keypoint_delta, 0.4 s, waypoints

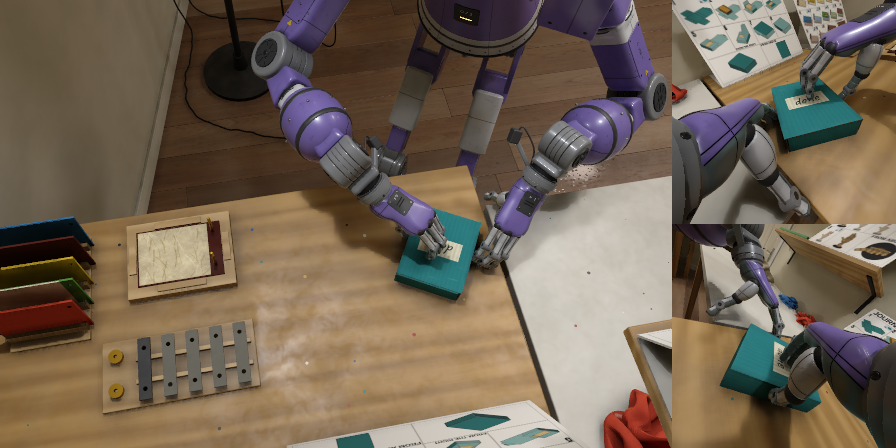R 162 1038 520, 25 96 -15, 82 -29 -49, 48, tips 15 15 125, 21 79 126, 4 78 125, -13 79 122. L 285 1066 555, -41 91 11, 27 0 96, 96, tips 15 25 116, 19 -120 115, 3 -119 117, -13 -119 114. Base. Camera 1902, 0 88 47, 100 0 0

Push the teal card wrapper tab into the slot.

R500501500504498497497500502t500501500m500501501r500500500 L495501501501500501499500501t500500500i505502501m500500500r500500500 B500500500
